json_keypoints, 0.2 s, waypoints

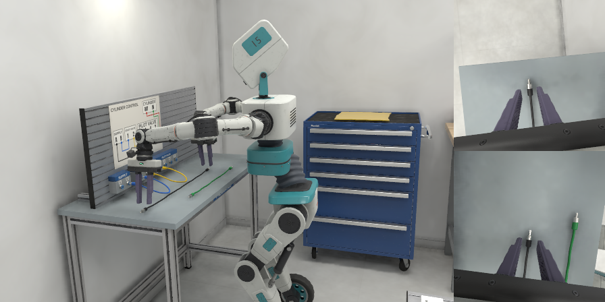R 410 -121 44, -1 -17 -98, -100 8 0, 34. L 454 496 45, 0 17 -99, 100 -2 0, 34. Base. Camera -382 1988 621, 30 -93 -22, -95 -30 -4
{"right": {"points": [411.3, -100.4, 161.9, 436.5, -123.3, 43.7, 382.8, -119.1, 43.7]}, "left": {"points": [453.4, 475.2, 163.4, 480.9, 495.1, 45.2, 427.1, 496.4, 45.2]}, "base": [0.0, 0.0, 0.000]}

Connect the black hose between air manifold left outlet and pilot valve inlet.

{"right": {"points": [411.5, -100.2, 161.3, 436.6, -123.2, 43.2, 382.9, -119.2, 43.2]}, "left": {"points": [453.6, 475.0, 162.2, 481.1, 495.0, 44.0, 427.4, 496.5, 44.0]}, "base": [0.1, 0.0, 0.000]}
